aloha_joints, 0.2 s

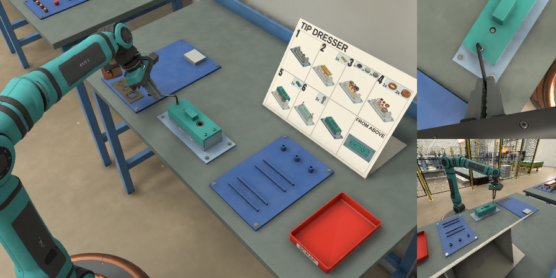R joints -11 -5 108 -25 73 -96, 624 21 100, 16 -38 -91, -91 -41 1, 4. Camera -177 -740 1018, 56 40 -72, 52 -85 -7
[-0.199, -0.089, 1.890, -0.436, 1.278, -1.676, 0.03]

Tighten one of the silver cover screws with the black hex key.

[-0.203, -0.019, 1.819, -0.431, 1.380, -1.427, 0.00]
